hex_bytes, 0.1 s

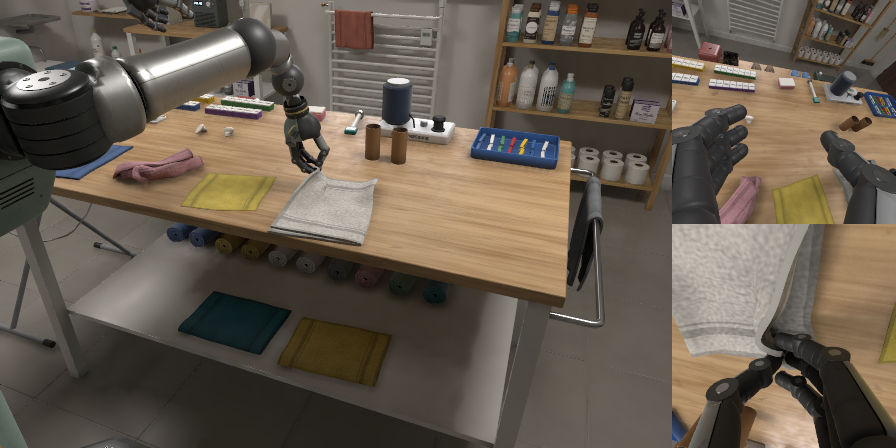R -62 561 1236, 23 97 8, -96 21 20, 2, tips 0 -11 146, 23 0 145, 0 9 149, -23 -4 145. L -406 221 1388, 49 55 68, 87 -20 -46, 76, tips 0 48 145, 23 -46 147, 0 -46 147, -23 -46 147. Camera 1466, 0 51 86, 100 1 0

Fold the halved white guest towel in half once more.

82E7A87B784A803801FFF80080080080080080080080080080080080080080080080080080066B800800800800800800800800800800800800
